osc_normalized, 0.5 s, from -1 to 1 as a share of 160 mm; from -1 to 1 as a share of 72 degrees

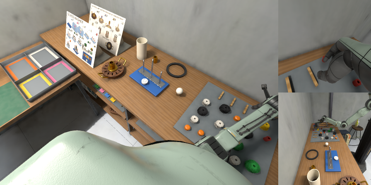R 814 -236 91, 30 22 -93, 62 -78 2, 21, tips 19 28 149, 20 84 150, 8 53 90, -13 48 80. Base. Camera 84 48 767, 42 38 -82, 67 -74 0

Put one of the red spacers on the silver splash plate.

[0.121, -0.445, -0.077, 0.036, -0.019, -0.095, 0.62, 0.000, 0.000, 0.000, 0.000, 0.000, 0.000, 0.000, 0.000, 0.000, 0.000, 0.000, 0.000, 0.000, 0.000, 0.000]
